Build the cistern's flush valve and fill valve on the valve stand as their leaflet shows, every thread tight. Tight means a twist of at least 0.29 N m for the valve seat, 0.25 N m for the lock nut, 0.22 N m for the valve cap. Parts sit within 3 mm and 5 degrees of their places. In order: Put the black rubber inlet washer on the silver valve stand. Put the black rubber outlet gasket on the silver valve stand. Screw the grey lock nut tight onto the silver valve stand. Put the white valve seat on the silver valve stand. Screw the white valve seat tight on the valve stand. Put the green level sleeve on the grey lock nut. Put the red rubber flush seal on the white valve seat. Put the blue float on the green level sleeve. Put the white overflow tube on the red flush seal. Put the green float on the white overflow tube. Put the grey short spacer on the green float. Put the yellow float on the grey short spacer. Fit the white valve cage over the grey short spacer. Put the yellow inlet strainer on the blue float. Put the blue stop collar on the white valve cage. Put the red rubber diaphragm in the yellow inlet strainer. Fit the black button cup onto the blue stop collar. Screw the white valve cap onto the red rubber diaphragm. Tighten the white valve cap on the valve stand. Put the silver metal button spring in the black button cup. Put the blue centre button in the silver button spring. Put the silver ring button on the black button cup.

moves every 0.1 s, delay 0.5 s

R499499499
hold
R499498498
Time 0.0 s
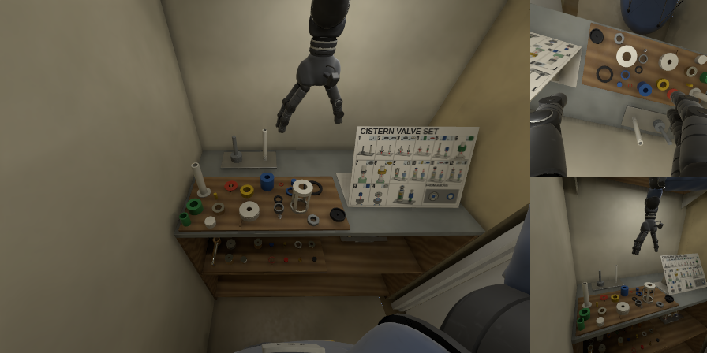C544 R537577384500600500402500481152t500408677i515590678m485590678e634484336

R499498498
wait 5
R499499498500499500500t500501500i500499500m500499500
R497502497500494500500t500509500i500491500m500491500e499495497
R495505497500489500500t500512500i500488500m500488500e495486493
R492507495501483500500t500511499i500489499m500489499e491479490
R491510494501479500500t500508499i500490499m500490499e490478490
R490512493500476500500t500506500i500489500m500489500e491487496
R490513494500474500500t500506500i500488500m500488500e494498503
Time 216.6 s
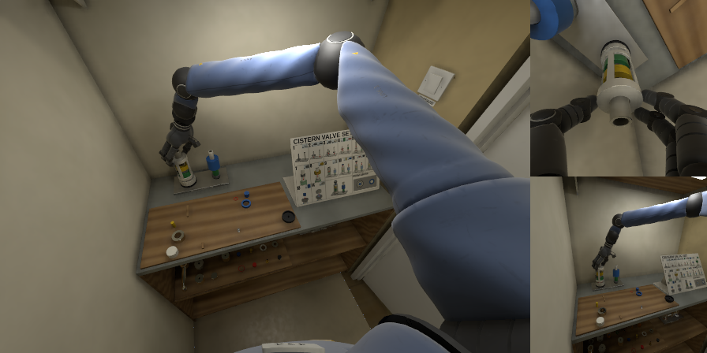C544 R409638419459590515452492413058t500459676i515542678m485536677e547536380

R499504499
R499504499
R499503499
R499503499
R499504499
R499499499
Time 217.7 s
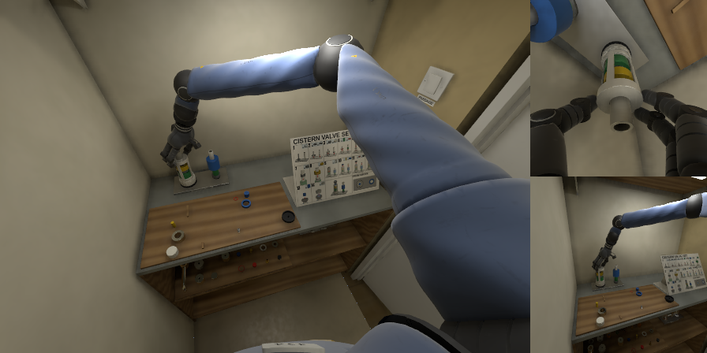C544 R409640420459590515452492413058t500459676i515542678m485536677e547537381

R499499499t500515497i500487499
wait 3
Rt500512497i500489498m500495499
Rt500504500i500496500m500498500
Rt500499500i500501500m500501500
Rt500498500i500502500m500502500
Rt500497500i500503500m500503500
Rt500496500i500504500m500504500
Rt500493500i500506500m500510500
R500498498t500495500i500504500
Rm500507501
hold
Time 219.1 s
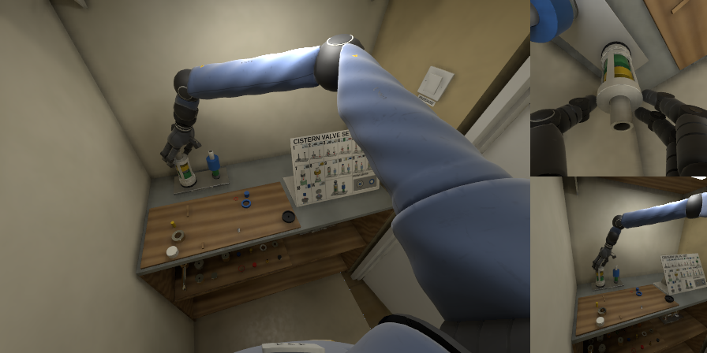C544 R409639420459590515452492413062t500456677i515544679m485537677e547537380

R499498499
R499489499
R498478498
R500471494500501499500
R503472489499501498500
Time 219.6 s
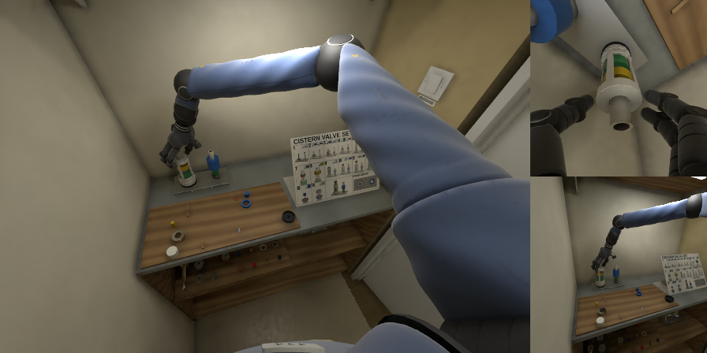C544 R409639419459590515452492413076t500450677i515549679m485548678e548537380

R508482481498503497500
R512496473497504496500e502493499
R514510464496505495500e501499500
R515519458496506494500e499505501
R514524455496507493500e493508501
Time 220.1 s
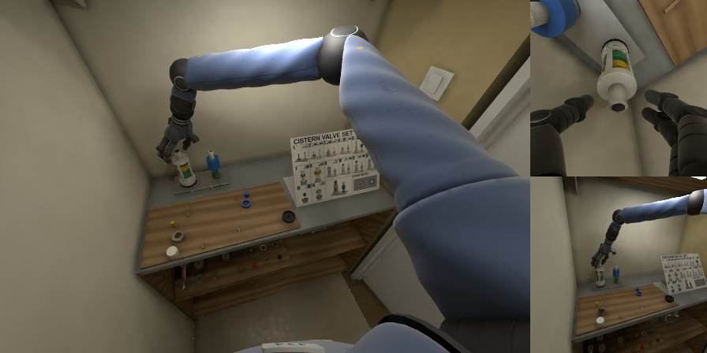C544 R409630418460590515451492413076t500450677i515549679m485549678e548533380

R511525454495507493500e487508500
R504525455495507493500
R497526457495507492500
R490526457496507492500
R486527456496507493500
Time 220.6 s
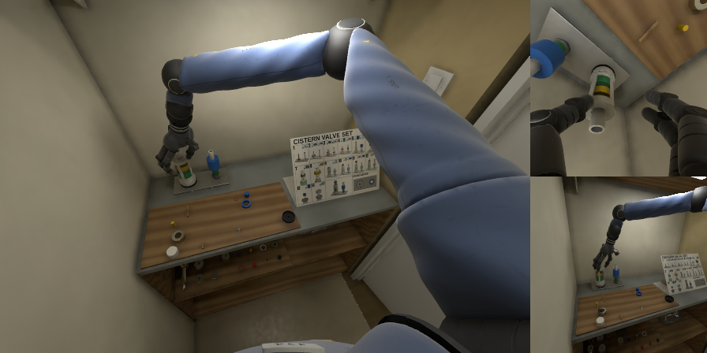C544 R417634401468594513442492419076t500450677i515549679m485549678e550530379

R486528457495507493500
R487529458495506493500e461519494
R488527464496506494500e464516493
R490524471497505495500e470508493
R493518481498504497500e476500493
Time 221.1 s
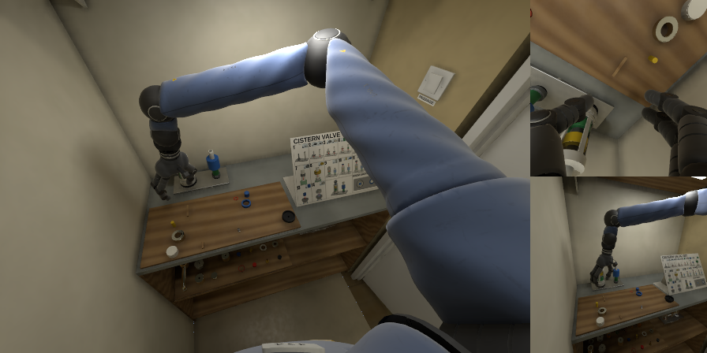C544 R417647378481598509431494428076t500450677i515549679m485549678e539535379

R495510489499502498500e485495495
R498504495e492497497
R499500498
hold
hold
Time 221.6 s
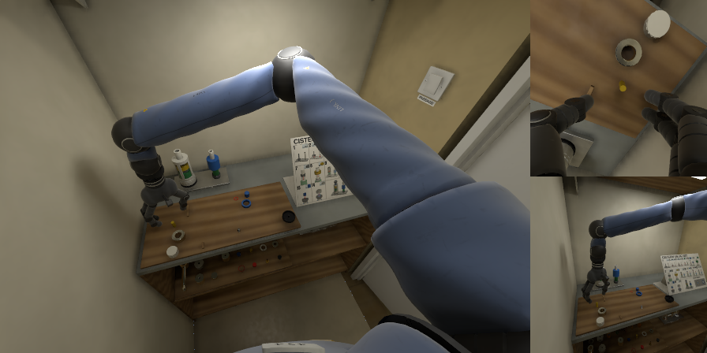C544 R412662360492600503423496436076t500450677i515549679m485549678e520543376

hold
hold
R500503499t500508500i500493500m500493500
R500507500t500512500i500488500m500488500
R500509500t500512500i500488500m500488500
